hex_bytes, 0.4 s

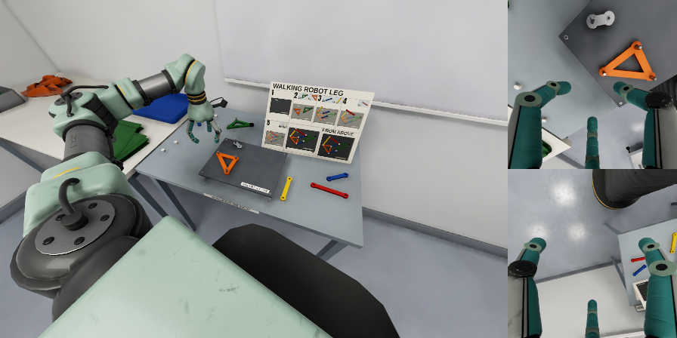R 449 234 60, 0 100 0, -39 -1 92, 142, tips 0 -82 147, 71 41 147, -71 41 147. L -188 431 541, 0 100 0, 87 0 -50, 72, tips 0 44 147, 38 -22 146, -38 -22 147. Base. Head 33 50. Camera 582, 0 76 65, 100 0 0

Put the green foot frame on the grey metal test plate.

8138167F78008008000008008008008008008008008008007FE7E880B8008008007E8800800800800800800800800800845B7A665800800
